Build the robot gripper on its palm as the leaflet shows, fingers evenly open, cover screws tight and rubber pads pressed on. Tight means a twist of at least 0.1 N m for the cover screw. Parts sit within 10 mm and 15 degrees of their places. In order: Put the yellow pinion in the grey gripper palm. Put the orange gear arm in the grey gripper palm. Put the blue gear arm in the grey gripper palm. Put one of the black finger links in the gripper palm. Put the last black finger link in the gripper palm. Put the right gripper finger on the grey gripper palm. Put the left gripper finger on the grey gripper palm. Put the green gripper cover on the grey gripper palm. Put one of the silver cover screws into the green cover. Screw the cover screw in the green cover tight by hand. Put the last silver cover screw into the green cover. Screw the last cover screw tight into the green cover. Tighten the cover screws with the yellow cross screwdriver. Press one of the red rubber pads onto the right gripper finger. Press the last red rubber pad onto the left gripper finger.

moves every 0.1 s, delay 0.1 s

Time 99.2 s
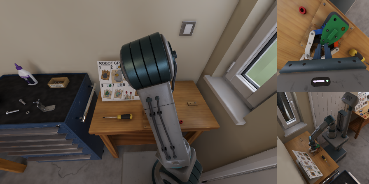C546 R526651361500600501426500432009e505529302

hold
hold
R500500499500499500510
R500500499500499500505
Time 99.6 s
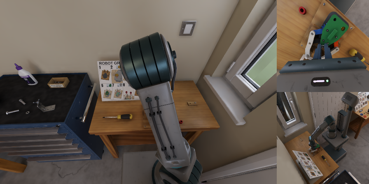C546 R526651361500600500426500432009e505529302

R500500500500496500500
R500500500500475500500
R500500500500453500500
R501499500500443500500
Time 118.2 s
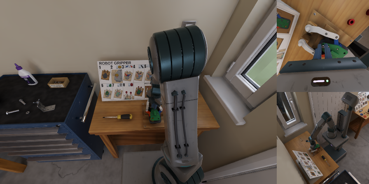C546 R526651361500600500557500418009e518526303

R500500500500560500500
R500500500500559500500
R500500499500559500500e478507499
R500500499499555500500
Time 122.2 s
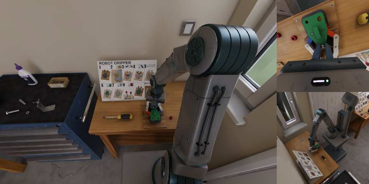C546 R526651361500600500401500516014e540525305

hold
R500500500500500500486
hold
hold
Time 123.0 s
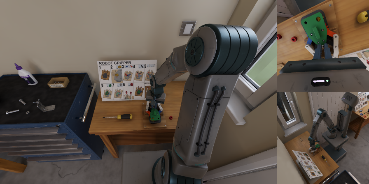C546 R525651361500600500405500530009e540525305

R500500500501558500500
R500500500500559500500
R500500500500560500500
R500500500500560500500
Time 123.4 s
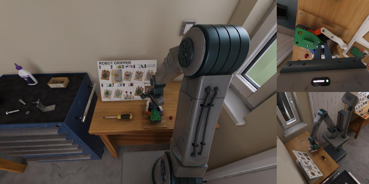C546 R526651361500600500462500593009e535524304

R500500500500559500500
R500500500500559500500
R500500500500560500500e487500499
R500500500500560500500
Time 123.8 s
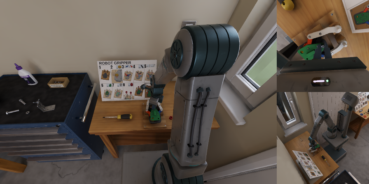C546 R526651361500600500549500587009e531524304

R500500500500559500500
R500500500500559500500
R500500500500559500500
R500500500500560500500
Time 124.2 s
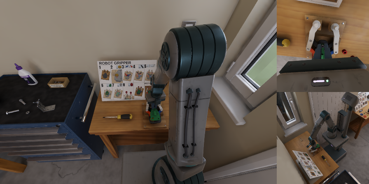C546 R526651361501600500599500516009e526525304

R500500500500560500500
R500500500500559500500e484502499
R500500500500559500500
R500500500500559500500
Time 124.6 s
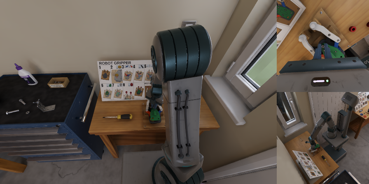C546 R526651361500600500574500433009e520525303

R500500500500560500500
R500500500500560500500
R500500500500559500500
R500500500500550500500
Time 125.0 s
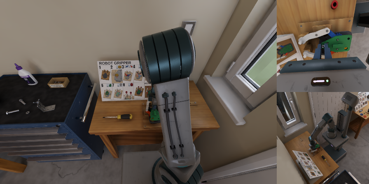C546 R526651361500600500493500400009e514527303

R500500500500483500500
hold
hold
hold
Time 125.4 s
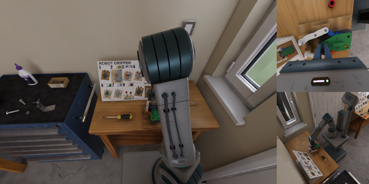C546 R525651361500600500497500400009e513527303

hold
R501500500500499500510
R501500500500499500505
R500500500500500500500
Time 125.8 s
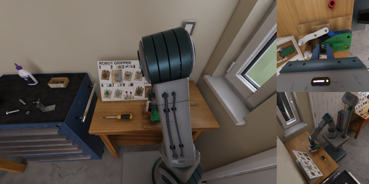C546 R526651361500600500498500400019e514527303

hold
hold
hold
R500495500
R502489500500499500500
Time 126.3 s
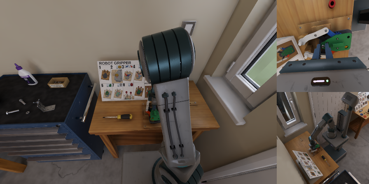C546 R526651361500600500498500400014e514527303

R508481502500494500500
R517477504500487500500
R533481508500475500500
R547490511500465500511
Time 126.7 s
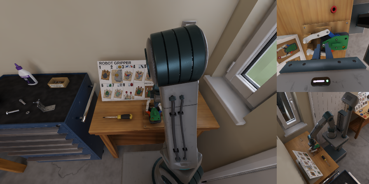C546 R529644362500600500508500400014e518524299

R555497514500458500500
R558499515500455500500
R560500515500454500500
R560500515501454500500
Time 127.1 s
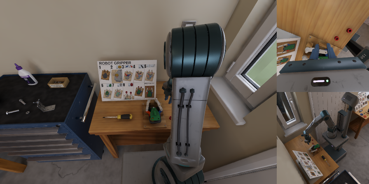C546 R552641367500600500562500422025e528525305

R560500514501454499500
R560499514501453499500
R560500515500453499500
R559502515500455500500
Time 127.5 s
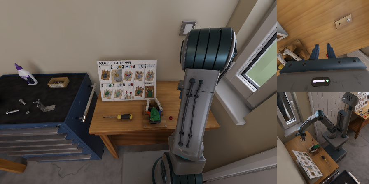C546 R578641374500600500598500480025e541529314

R555510513500458500500
R549520512501462499500
R534530509501473499500
R519535505500485500500e518520518
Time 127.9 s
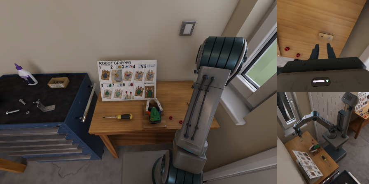C546 R602646380500600500591500542025e557537322

R507527502500493500500
R501516501
R500506500501500499500
hold
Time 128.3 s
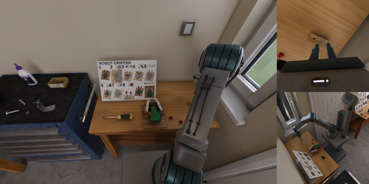C546 R607657381500600499584501555025e563543328

hold
R499501499
R499503499
R500508500
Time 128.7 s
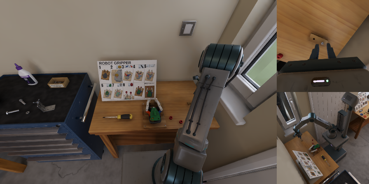C546 R607658381500600500584500555025e563543328

R500512499
R500513499
R500511500
R499507500
